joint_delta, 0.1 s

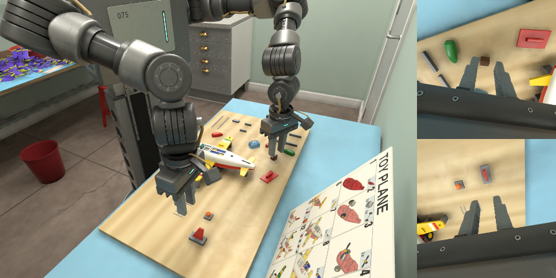R joints 104 13 -128 71 -61 24 -53, 630 -200 920, 0 0 -100, 39 -92 0, 24. L joints 98 15 -124 82 -59 11 -29, 579 174 854, 0 0 -100, -13 -99 0, 27. Torso joints 731. Camera 986 -390 1364, -67 49 -56, 62 79 -4

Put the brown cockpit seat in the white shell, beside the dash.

R500500500500500500500500 L497501503501498497515500
